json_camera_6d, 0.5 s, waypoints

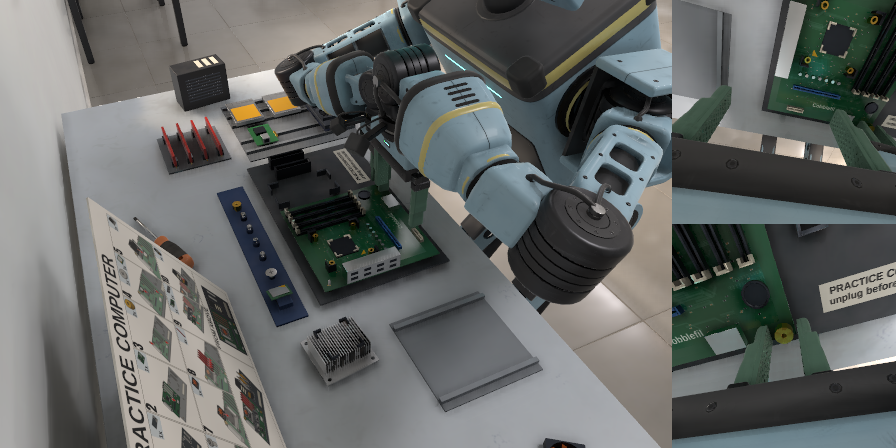R 88 -89 1133, 1 75 67, -34 -62 70, 27. L 97 -43 888, 2 75 66, -41 -60 69, 102. Base. Camera 732, -2 -75 -66
{"right": {"position": [0.088, -0.089, 1.133], "rotation": [-0.941, 0.232, -0.246, -0.338, -0.625, 0.704], "gripper": 0.027}, "left": {"position": [0.097, -0.043, 0.888], "rotation": [-0.914, 0.283, -0.292, -0.406, -0.601, 0.688], "gripper": 0.102}, "base": [0.000, 0.000, 0.000]}

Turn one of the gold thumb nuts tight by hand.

{"right": {"position": [0.087, -0.089, 1.133], "rotation": [-0.577, 0.545, -0.609, -0.817, -0.377, 0.437], "gripper": 0.027}, "left": {"position": [0.097, -0.043, 0.888], "rotation": [-0.914, 0.283, -0.292, -0.406, -0.601, 0.688], "gripper": 0.102}, "base": [0.000, 0.000, 0.000]}
